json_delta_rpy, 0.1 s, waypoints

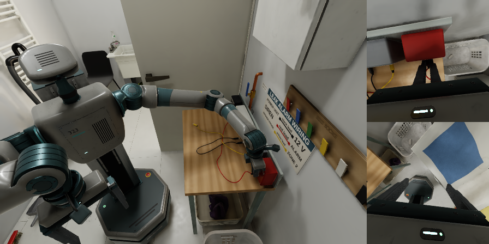R 512 -102 349, 0 0 -100, 0 -100 0, 128. L 650 527 54, 12 15 -98, 78 -63 0, 12. Base. Camera 816 -8 848, -60 44 -66, 65 76 -8

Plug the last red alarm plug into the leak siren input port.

{"right": {"position": {"x": 0.8, "y": 0.4, "z": -0.5}}, "left": {"position": {"x": 5.4, "y": 6.0, "z": -1.3}, "rotation": {"roll": 0.4, "pitch": -0.6, "yaw": -0.1}, "grip": 0.00}, "base": {"forward": 0.1, "left": 0.1, "turn_left": 0.0}}
